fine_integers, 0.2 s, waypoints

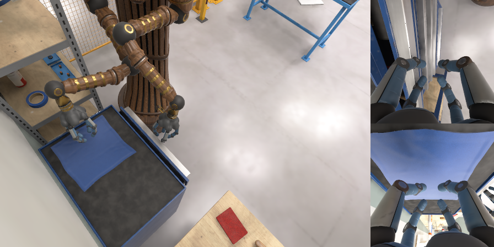R 824 -187 1060, 31 29 -91, -5 95 30, 48, tips 0 -34 179, 33 0 179, 0 34 179, -34 0 179. L 717 207 910, 22 -22 -95, -98 -2 -22, 49, tips 0 34 179, 34 -1 179, 1 -34 179, -34 0 178. Camera 1326 240 2147, -49 7 -87, -3 99 10
82378,-18689,106040,33,27945,4330,4800,0,-3395,17906,3350,-15,17887,3,3365,17905,-3366,3,17904,71728,20681,91002,21897,-21926,5002,4897,0,3409,17879,3425,-113,17935,60,-3449,17921,-3351,-25,17843

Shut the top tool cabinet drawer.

82389,-18722,106012,33,27950,4342,4841,0,-3387,17946,3413,-15,17935,3,3371,17942,-3372,3,17942,73371,18895,91000,21869,-21975,5006,5074,0,3412,17877,3574,-249,17975,351,-3635,17978,-3385,-24,17856
